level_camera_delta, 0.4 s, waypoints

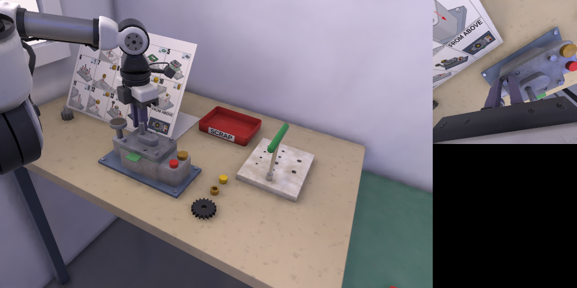R -169 416 652, -1 100 0, 70 0 -72, 17. Base. Camera 517, 4 58 81, 100 -7 0

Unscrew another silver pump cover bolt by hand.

R500500500500602500500
